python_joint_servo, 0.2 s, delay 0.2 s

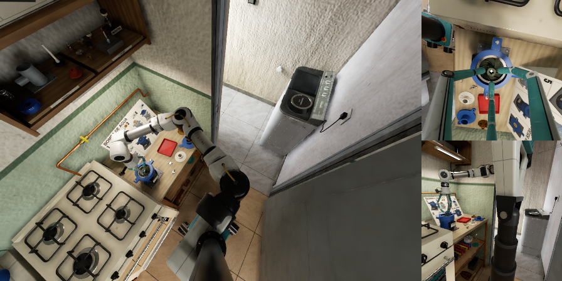R joints 88 22 -102 77 -90 77 -113, 561 -21 969, 0 0 -100, 98 -20 0, 35, tips 0 -24 199, 20 12 199, -21 11 199. Torso joints 479. Base. Camera 19 -56 1984, 28 -36 -89, -78 -62 0
arm.servo_j([1.528, 0.392, -1.787, 1.348, -1.563, 1.337, -1.975])
arm.gripper.move(0.035)
arm.move_thumb(0.000, -0.024, 0.199)
arm.move_index(0.020, 0.012, 0.199)
arm.move_middle(-0.021, 0.011, 0.199)
torso.move(0.479)
base.move(0.000, 0.000, 0.000)

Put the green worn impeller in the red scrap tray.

arm.servo_j([1.499, 0.384, -1.798, 1.332, -1.582, 1.310, -1.978])
arm.gripper.move(0.041)
arm.move_thumb(0.000, -0.027, 0.200)
arm.move_index(0.023, 0.014, 0.199)
arm.move_middle(-0.024, 0.013, 0.199)
